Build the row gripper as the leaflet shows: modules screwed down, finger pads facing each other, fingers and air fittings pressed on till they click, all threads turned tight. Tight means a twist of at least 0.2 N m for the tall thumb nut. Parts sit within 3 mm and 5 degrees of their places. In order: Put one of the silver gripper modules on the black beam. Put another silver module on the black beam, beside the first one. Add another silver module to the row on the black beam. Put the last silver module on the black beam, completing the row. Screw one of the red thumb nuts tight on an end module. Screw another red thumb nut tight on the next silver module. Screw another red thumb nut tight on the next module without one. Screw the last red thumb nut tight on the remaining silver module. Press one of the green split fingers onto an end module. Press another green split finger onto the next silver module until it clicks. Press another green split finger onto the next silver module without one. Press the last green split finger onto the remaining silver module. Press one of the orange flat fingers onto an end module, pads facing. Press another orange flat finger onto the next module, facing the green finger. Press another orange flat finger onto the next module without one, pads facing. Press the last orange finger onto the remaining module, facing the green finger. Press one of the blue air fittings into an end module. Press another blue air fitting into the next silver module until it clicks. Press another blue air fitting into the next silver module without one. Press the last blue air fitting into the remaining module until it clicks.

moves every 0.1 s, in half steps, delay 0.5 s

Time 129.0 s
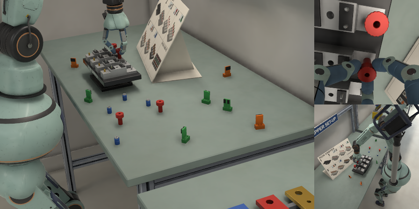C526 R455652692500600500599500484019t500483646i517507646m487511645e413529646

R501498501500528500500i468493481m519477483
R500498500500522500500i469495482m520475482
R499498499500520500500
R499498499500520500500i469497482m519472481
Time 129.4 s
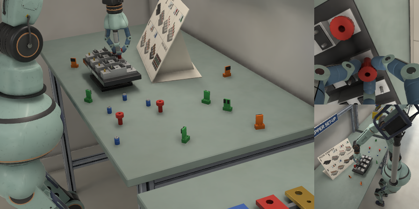C526 R455652692500600500580500440019t500483646i518504646m489513645e413529646

R500498497500522500500i468498482m518471481
R499498499500522500500i467499482m517470481
R499498499500522500500
R499498499500520500500t501522488i467501482m517469481
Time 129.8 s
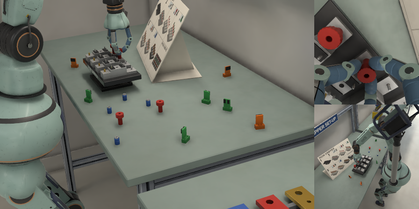C526 R455652693500600500567500426019t500483646i517502645m489515645e413529646

R500500500500492500500t501522487i467502482m516468480
hold
Rt501522488i467502483m517467480
hold
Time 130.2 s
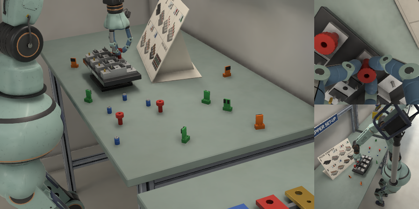C526 R455652693500600500555500417019t500483646i516503645m489515645e413529646

hold
R497500497500500500500t501511494i484496492m513483490
R497500497500498500500t500501500i500499500m501500500
R497500500500498500500t500499499i503498500m498502500
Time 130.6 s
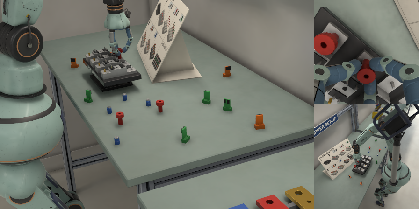C526 R455652693500600500559500419019t500483646i515505646m486514646e413529647

Rt500497499i505499499m496503500
Rt500498499i503498499
hold
Ri502497500m499500500
Ri501498500
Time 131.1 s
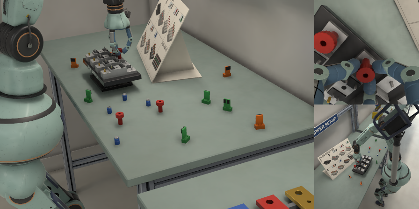C526 R455651692500600500560500420022t500481646i515509647m487514646e413529646

R500496500
R500480500
R502462496
R508454479500496500500i501502500m499499500
R519458459500492500500t500496501i503505501m496499501
